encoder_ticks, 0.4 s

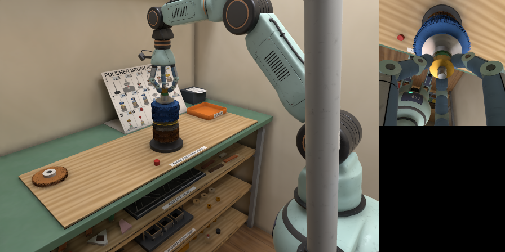R joints 2 27 62 0 81 98, 565 -21 254, -1 -1 -100, -17 -99 1, 27, tips 0 -21 146, 19 12 146, -19 10 146. Torso joints 204. Base. Camera -182 671 535, 61 -68 -40, -75 -67 0
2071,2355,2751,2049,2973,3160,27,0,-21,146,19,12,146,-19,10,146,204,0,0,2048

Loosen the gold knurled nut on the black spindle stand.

2071,2355,2749,2050,2973,2548,12,0,-9,140,2,0,137,-1,2,137,204,0,0,2048
